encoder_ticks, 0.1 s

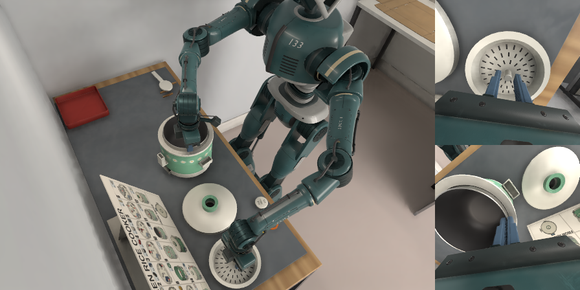R joints 86 -8 -86 53 84 -93 76, 517 78 184, -1 -2 -100, 26 96 -2, 3. L joints 78 47 -102 52 96 -69 4, 552 439 38, 0 0 -100, 0 100 0, 28. Torso joints 450. Base. Camera 806 659 1046, -35 -50 -79, -86 52 5
3031,1962,1069,2654,3006,993,2910,3,2935,2579,888,2635,3143,1268,2099,28,450,0,0,2048

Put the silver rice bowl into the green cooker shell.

3025,1961,1066,2652,3002,995,2910,0,2923,2572,892,2622,3143,1277,2094,28,449,0,0,2048
